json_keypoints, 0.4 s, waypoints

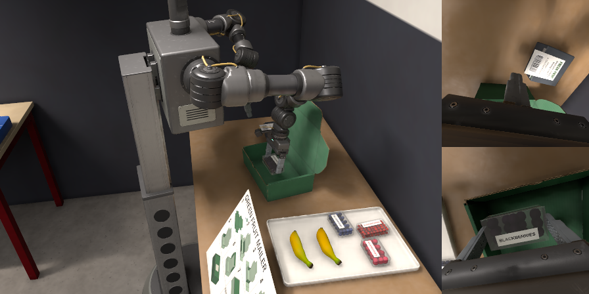R 357 -55 897, -18 0 -98, -1 100 0, 102. L 369 269 952, 21 0 -98, 98 0 21, 0. Base. Camera -151 -1258 1835, 20 81 -55, 96 -27 -5
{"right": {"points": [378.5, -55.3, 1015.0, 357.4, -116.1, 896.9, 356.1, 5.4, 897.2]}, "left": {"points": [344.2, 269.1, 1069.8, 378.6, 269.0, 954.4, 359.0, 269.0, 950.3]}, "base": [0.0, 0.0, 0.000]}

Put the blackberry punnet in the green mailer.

{"right": {"points": [374.9, -58.0, 943.8, 355.2, -116.2, 825.4, 353.0, 0.5, 825.9]}, "left": {"points": [344.4, 268.7, 1069.7, 378.8, 268.7, 954.3, 359.2, 268.7, 950.2]}}
